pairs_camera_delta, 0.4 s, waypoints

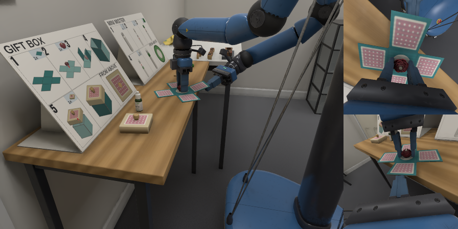R 149 -115 989, -78 57 -25, -52 -37 77, 0. L 43 -111 958, 2 89 45, 28 43 -86, 37. Base. Camera 354, -2 -89 -45

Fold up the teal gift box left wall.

R: position x=-9 y=-17 z=-10 rotation rx=-0.1 ry=+0.0 rz=+0.1 | L: position x=+1 y=+2 z=+0 rotation rx=-0.1 ry=+0.0 rz=-0.1 grip=-6 | base forward=+0 left=+0 turn_left=+0.0
